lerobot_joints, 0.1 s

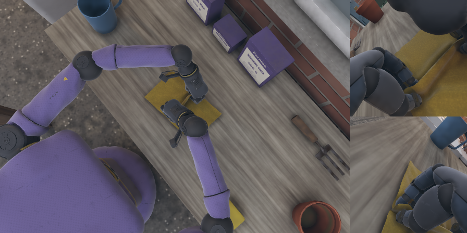R joints 110 17 -92 85 111 -55 -27, 546 41 16, 0 2 -100, 0 100 2, 0, tips 16 25 105, 26 39 106, 7 39 106. L joints 108 14 -91 53 123 -68 -56, 655 38 16, 0 -1 -100, 0 100 -1, 0, tips 17 -25 105, 26 -39 106, 7 -40 106. Torso joints 178. Camera 472 -88 1041, 8 11 -99, 77 -64 -1
{"right_j1.pos": 109.7, "right_j2.pos": 16.7, "right_j3.pos": -92.0, "right_j4.pos": 84.9, "right_j5.pos": 110.9, "right_j6.pos": -54.9, "right_j7.pos": -26.8, "right_grip.pos": 0, "right_thumb_x.pos": 16.3, "right_thumb_y.pos": 24.8, "right_thumb_z.pos": 105.3, "right_index_x.pos": 26.3, "right_index_y.pos": 39.0, "right_index_z.pos": 105.8, "right_middle_x.pos": 7.2, "right_middle_y.pos": 39.0, "right_middle_z.pos": 105.8, "left_j1.pos": 108.2, "left_j2.pos": 13.5, "left_j3.pos": -91.2, "left_j4.pos": 53.4, "left_j5.pos": 123.0, "left_j6.pos": -68.3, "left_j7.pos": -55.6, "left_grip.pos": 0, "left_thumb_x.pos": 17.1, "left_thumb_y.pos": -24.7, "left_thumb_z.pos": 105.2, "left_index_x.pos": 26.3, "left_index_y.pos": -39.5, "left_index_z.pos": 105.7, "left_middle_x.pos": 7.2, "left_middle_y.pos": -39.5, "left_middle_z.pos": 105.8, "t1.pos": 177.6}

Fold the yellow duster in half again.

{"right_j1.pos": 109.8, "right_j2.pos": 16.7, "right_j3.pos": -91.9, "right_j4.pos": 84.8, "right_j5.pos": 111.0, "right_j6.pos": -55.2, "right_j7.pos": -26.8, "right_grip.pos": 0, "right_thumb_x.pos": 18.3, "right_thumb_y.pos": 37.5, "right_thumb_z.pos": 102.0, "right_index_x.pos": 26.3, "right_index_y.pos": 31.7, "right_index_z.pos": 101.8, "right_middle_x.pos": 7.2, "right_middle_y.pos": 36.0, "right_middle_z.pos": 104.0, "left_j1.pos": 108.3, "left_j2.pos": 13.5, "left_j3.pos": -91.1, "left_j4.pos": 53.1, "left_j5.pos": 123.0, "left_j6.pos": -68.6, "left_j7.pos": -55.6, "left_grip.pos": 0, "left_thumb_x.pos": 18.1, "left_thumb_y.pos": -37.6, "left_thumb_z.pos": 101.8, "left_index_x.pos": 26.3, "left_index_y.pos": -31.8, "left_index_z.pos": 101.1, "left_middle_x.pos": 7.2, "left_middle_y.pos": -35.8, "left_middle_z.pos": 104.1, "t1.pos": 177.3}
